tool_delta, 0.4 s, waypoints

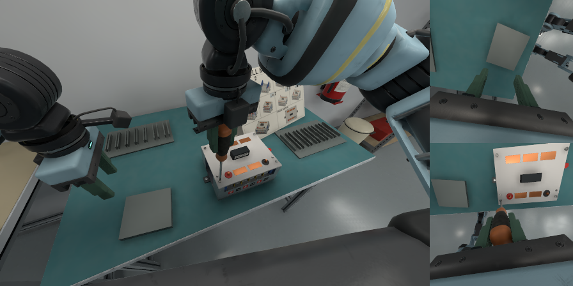R 15 221 207, 0 100 1, 87 -1 49, 29. L -232 285 153, 0 100 -1, 35 -1 -94, 52. Base. Head -9 47. Camera 477, 0 73 68, 100 0 0

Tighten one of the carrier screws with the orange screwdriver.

R501500510500500514471 L500500500 B500500500
